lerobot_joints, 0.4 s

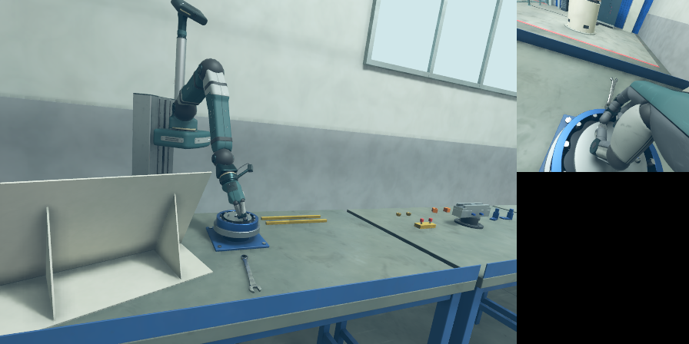R joints 47 58 100 -21 36, 508 -431 77, 38 10 -92, 27 -96 1, 1, tips 16 34 106, 18 58 109, 7 43 65. Torso joints 828. Base. Camera 679 -1280 404, -17 97 -18, 98 19 10
{"j1.pos": 46.8, "j2.pos": 58.3, "j3.pos": 100.0, "j4.pos": -21.4, "j5.pos": 35.5, "grip.pos": 1, "thumb_x.pos": 16.3, "thumb_y.pos": 34.1, "thumb_z.pos": 106.2, "index_x.pos": 18.3, "index_y.pos": 57.6, "index_z.pos": 108.6, "middle_x.pos": 6.6, "middle_y.pos": 43.3, "middle_z.pos": 64.8, "t1.pos": 827.5, "forward.pos": 0.0, "left.pos": 0.0, "turn_left.pos": 0.0}

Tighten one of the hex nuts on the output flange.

{"j1.pos": 47.1, "j2.pos": 60.9, "j3.pos": 103.6, "j4.pos": -35.2, "j5.pos": 51.8, "grip.pos": 0, "thumb_x.pos": 19.7, "thumb_y.pos": 48.9, "thumb_z.pos": 97.6, "index_x.pos": 22.2, "index_y.pos": 41.2, "index_z.pos": 97.8, "middle_x.pos": 6.6, "middle_y.pos": 44.3, "middle_z.pos": 63.1, "t1.pos": 827.4, "forward.pos": 0.0, "left.pos": 0.0, "turn_left.pos": 0.0}
